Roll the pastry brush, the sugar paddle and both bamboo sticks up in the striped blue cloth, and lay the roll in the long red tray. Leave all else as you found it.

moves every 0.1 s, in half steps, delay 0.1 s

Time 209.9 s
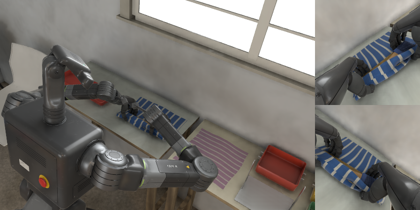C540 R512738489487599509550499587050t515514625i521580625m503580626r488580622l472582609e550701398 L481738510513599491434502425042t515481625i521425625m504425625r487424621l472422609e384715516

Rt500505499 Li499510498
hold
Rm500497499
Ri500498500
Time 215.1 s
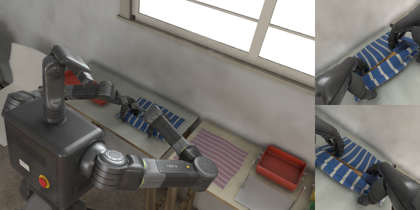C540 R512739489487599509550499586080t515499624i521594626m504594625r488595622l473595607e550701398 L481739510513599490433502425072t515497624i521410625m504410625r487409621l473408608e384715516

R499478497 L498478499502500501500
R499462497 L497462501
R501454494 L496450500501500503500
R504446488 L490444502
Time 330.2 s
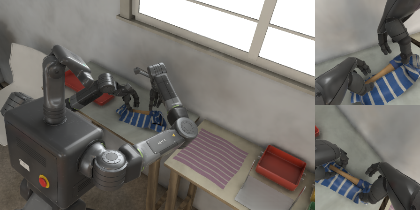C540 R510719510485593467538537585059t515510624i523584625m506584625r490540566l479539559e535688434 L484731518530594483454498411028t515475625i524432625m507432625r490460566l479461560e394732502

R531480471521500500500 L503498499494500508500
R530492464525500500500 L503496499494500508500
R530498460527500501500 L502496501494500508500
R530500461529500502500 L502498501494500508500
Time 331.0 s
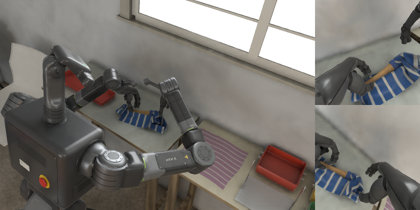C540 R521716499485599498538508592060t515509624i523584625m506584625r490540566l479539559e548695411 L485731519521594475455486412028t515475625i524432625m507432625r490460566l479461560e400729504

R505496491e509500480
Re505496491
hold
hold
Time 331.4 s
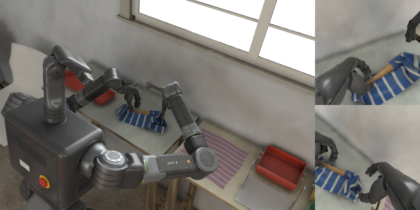C540 R523716498485599502537504593060t515509624i523584625m506584625r490540566l479539559e550695405 L485731519520595474455485412028t515475625i524432625m507432625r490460566l479461560e401729504

hold
hold
R497500501
hold
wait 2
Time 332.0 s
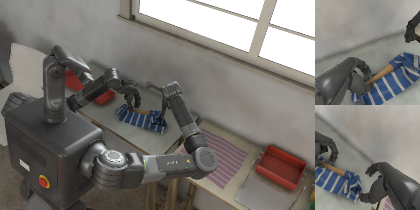C540 R523716498484599502537504593060t515509624i523584625m506584625r490540566l479539559e550695406 L485731519520595474455486412028t515475625i524432625m507432625r490460566l479461560e401729504

hold
L498498499497500501500
L497498501496500503500
L498498499494502503500
L500498500492502502500
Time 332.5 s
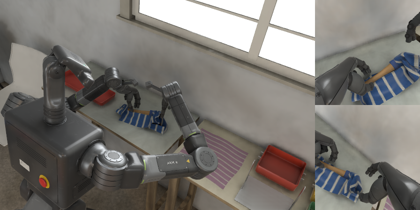C540 R523716498484599502537504593060t515509624i523584625m506584625r490540566l479539559e550695406 L485731519519594473455483412028t515475625i524432625m507432625r490460566l479461560e401728504

L500498500489502503500
L500498500488500505500
L498500499490500506500
L499500497490502506500
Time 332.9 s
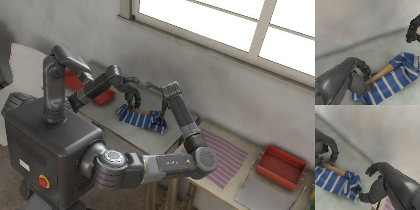C540 R523716498484599502537504593060t515509624i523584625m506584625r490540566l479539559e550695406 L485731519516593466455476414028t515475625i524432625m507432625r490460566l479461560e403727505

L498500499488502505500e504486509
L500498500488502505500e502482513
L499500502488502505500e501480514
L498500499488502505500e502482513
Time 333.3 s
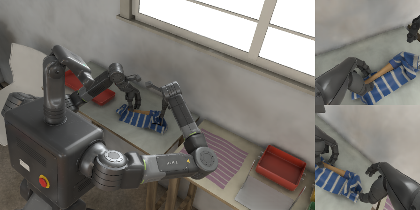C540 R523716498484599502537504593060t515509624i523584625m506584625r490540566l479539559e550695406 L486731518512590458455468417028t515475625i524432625m507432625r490460566l479461560e404725506

L498500499488500505500e502482513
L501500498490500506500e502482513
L501500498490502506500e503482511
L500498500489502503500e503484511
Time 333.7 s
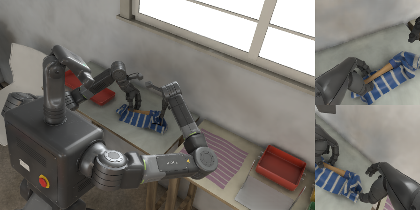C540 R523716498484599502537504593060t515509624i523584625m506584625r490540566l479539559e550695406 L486732518508587451456460420028t515475625i524432625m507432625r490460566l479461560e404722508

L497502496492502502500e498490508
L498506495e494494506
L499508493499500502500e494496503
L499508493e494496503
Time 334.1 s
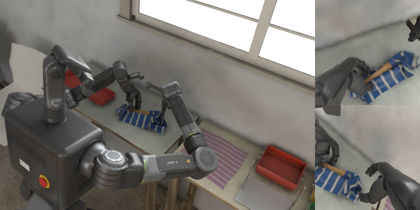C540 R523716498484599502537504593060t515509624i523584625m506584625r490540566l479539559e550695406 L486733517506585447455455423028t515475625i524432625m507432625r490460566l479461560e404719510

L499508493e493496505
hold
hold
hold
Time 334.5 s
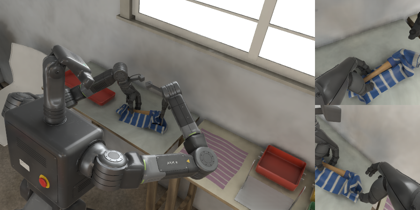C540 R523716498484599502537504593060t515509624i523584625m506584625r490540566l479539559e550695406 L486734516505585447456455423028t515475625i524432625m507432625r490460566l479461560e402719511

Lt500496500i500503500m500503500
Lt500494500i500505500m500505500
Li500505500m500505500
Lt500495500i500505500m500506500
Lt500495500i500505500m500506500
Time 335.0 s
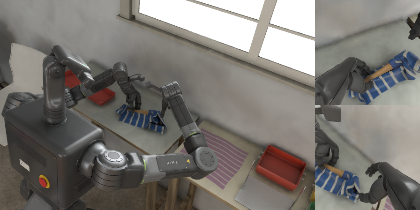C540 R523716498484599502537504593060t515509624i523584625m506584625r490540566l479539559e550695406 L486734516506585447456455423018t515470625i524437625m507436626r490460566l479461560e402719511

Lt500495500i500505500m500506500
Lt500494500i500506500m500507500
Lt500493499i500506500m500508499
Lt500497499i500506500m499503498
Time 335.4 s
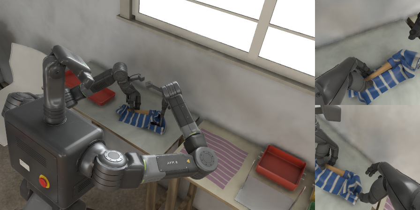C540 R523716498484599502537504593060t515509624i523584625m506584625r490540566l479539559e550695406 L486734516506585447456455423012t515468626i524443626m507440627r490460566l479461560e402719511

Li500507499m499502498
Li499509498
Lt500493498i499505498m500502499
Lt501488497i498505498m500504498r500499498l500500499
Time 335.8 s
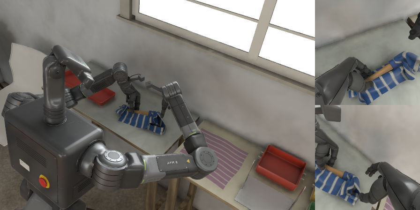C540 R523716498484599502537504593060t515509624i523584625m506584625r490540566l479539559e550695406 L486734516506585447456455423011t515471626i525447626m506442626r490460566l479461560e402719511

Lt501484496i497506498m500505498r500500497l501500497
Lt501486497i498506498r500500497
Lt501489497i498505498m500503499r500500497l501500497
Lt501490498r500500497
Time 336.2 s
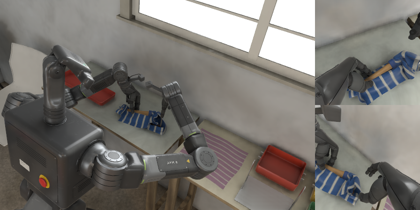C540 R523716498484599502537504593060t515509624i523584625m506584625r490540566l479539559e550695406 L486734516506585447456455423010t515469626i525446626m506443625r490460563l479461557e402719511

Lr500499498l500499498
hold
Lr499499499
hold
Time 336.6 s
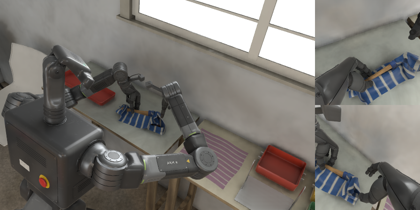C540 R523716498484599502537504593060t515509624i523584625m506584625r490540566l479539559e550695406 L486734516506585447456455423009t515469626i524446626m507444625r490459561l479460555e402719511

hold
hold
hold
hold
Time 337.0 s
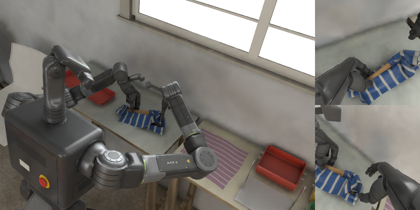C540 R523716498484599502537504593060t515509624i523584625m506584625r490540566l479539559e550695406 L486734516505585447456455423009t515468626i524445626m507443625r490459561l479460555e402719511

Li499506498
hold
Lt501490497
hold
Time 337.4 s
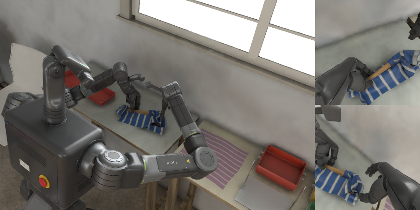C540 R523716498484599502537504593060t515509624i523584625m506584625r490540566l479539559e550695406 L486734516505585447456455423009t515468626i524446626m507443625r490459561l479460555e402719511

Lr500499499
hold
Li498507498l500499499
Lt500490498m500503499
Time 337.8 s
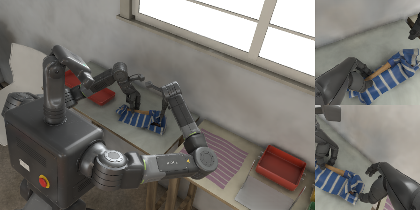C540 R523716498484599502537504593060t515509624i523584625m506584625r490540566l479539559e550695406 L486734516505585447456455423008t515468625i525445626m507443625r490458560l479460554e402719511

Lr500500499
hold
Lt501488497m499504499l500500499
Lt501487496i498508497m499505498r500499499
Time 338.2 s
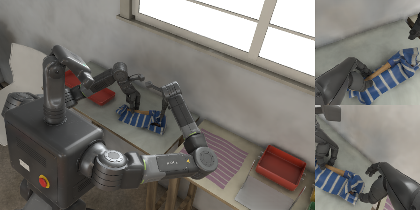C540 R523716498484599502537504593060t515509624i523584625m506584625r490540566l479539559e550695406 L486734516505585447456455423008t515468625i524445627m507444625r490458559l478459554e402719511

Rt500504500i500496500m500496500 Li498509497r500499498l500500499
R498504499t500505500i500495500m500495500 Lt501487496r500499498l500499498
R501512503t500505500i500495500m500495500 Lr500499498
R502522505502502501500t500504500i500496500m500496500
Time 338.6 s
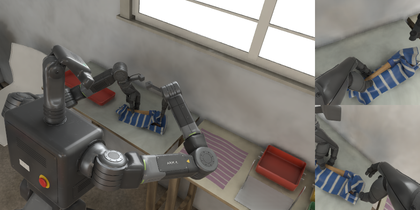C540 R523717498484599502537504593052t515513624i523580625m506580625r490540566l479539559e550696406 L486734516505585447456455423008t515467625i524445627m506444626r490457557l478458552e402719511

R502528510t500502500i500499500m500499500
R498532508t500499500
R496530507t500501500i500499500m500499500
R497522505t500504500i500498500m500498500r500500498l500501499
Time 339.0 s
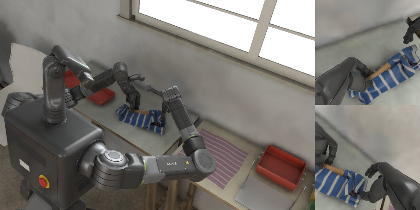C540 R523723500484599503538504592049t515515625i523578625m506578625r490540566l479539559e549698405 L486734516505585447456455423008t515468625i524446627m506444625r490457556l478458551e402719511

R496516503t500501500i500500501m500500501r500500501l500500501 Lr500500499
Ri500500501m500500501r500500501l500500501
Rt499500500m500499500r500500501
Ri500499500m500499500
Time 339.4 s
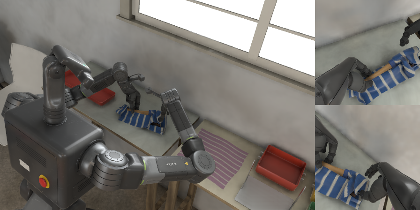C540 R523726500484599503538504592046t515516625i523578626m506577626r490540566l478539560e549700405 L486734516505585447456455423008t515468625i524446627m506444625r490457556l478458551e402719511

hold
Lt501487497i498506498
Lt501489497i499505498m500503499r500500501
Lt502488497i499506498l501501501
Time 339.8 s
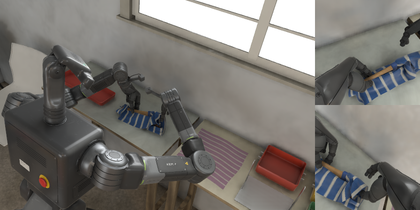C540 R523726500484599503538504592045t515517625i523577626m506577626r490540566l478539560e549700405 L486734516505585447456455423007t514468625i524447626m506445625r490457556l478458551e402719511

R500496500 Lt502489497r500501502
Ll501501501
Li498505498l500500501
Lr500500501l500500501
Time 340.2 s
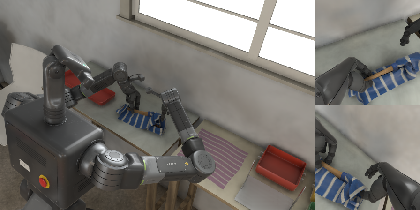C540 R523726501484599503538504592045t515517625i523577626m506577626r490540566l478539560e549700405 L486734516505585447456455423007t514468625i525448626m506444625r490458558l479459552e402719511

Lt501489497
hold
hold
hold
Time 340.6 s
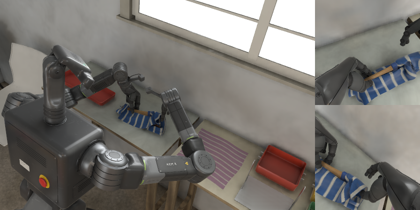C540 R523726501484599503538503592045t515517625i523577626m506577626r490540566l478539560e549700405 L486734516505585447456455423007t514468625i524448626m506444625r490458559l478459553e402719511

hold
Rt500504500i500494500m500494500 Lt501490498m500502499
Rt500505500 Lm500503499
Rt500505500i500493500m500494500
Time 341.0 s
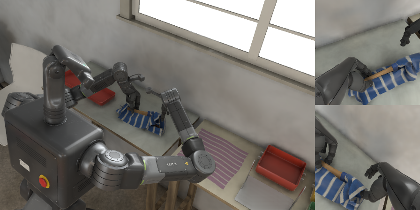C540 R523726501484599503538504592040t515519625i523574626m506574626r490540566l478539560e549700405 L486734516505585447456455423006t514467625i524448626m507444625r490458559l478459553e402719511

Rt500505500i500493500m500494500
Rt500504500i500493500m500494500 Ll501500501
Rt500505500i500493500m500494500
Rt500505499i500493499m500494499 Lr500500501
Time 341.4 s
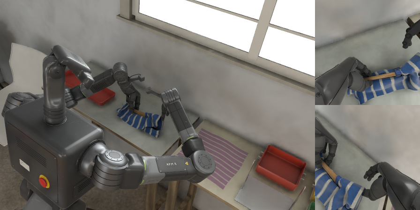C540 R523726501484599503538504592026t515524625i523565626m506566626r490540566l478539560e549700405 L486734516505585447456455423005t513466625i524449626m507444626r490458559l479459553e402719511

Rt500505499i500493499m500494499
Rt500505500i500494500m500494500
Ri500495500m500495500 Lr500501501l500501501
Rt500503500i500495500m500495500
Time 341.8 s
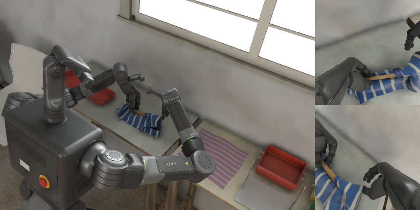C540 R523726501484599503538504592013t515530624i524557626m506559626r490540566l478539560e549700405 L486734516506585447456455423005t513466625i524449625m507443626r490458560l479459554e402719511

Rt500505500i500494500m500494500
Rt500505500i500495500m500495500
Rt500505500i500494499m500495500 Lt503491498m499505498
Rt500505500i500495499m500494500 Lt503490497i499504499r500499499l500499499
